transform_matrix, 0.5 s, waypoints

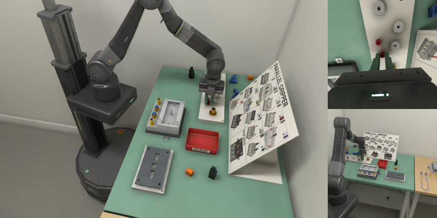R 588 113 38, 0 0 -100, 97 25 0, 14. Base. Camera 773 -735 774, -33 65 -68, 89 45 -1
matrix: -0.250 0.968 0.000 0.588 0.968 0.250 -0.005 0.113 -0.005 -0.001 -1.000 0.038; gripper: 0.014
base: 0.000 0.000 0.000

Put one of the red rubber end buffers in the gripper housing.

matrix: -0.249 0.968 0.001 0.529 0.968 0.249 -0.004 0.072 -0.004 0.000 -1.000 0.093; gripper: 0.000
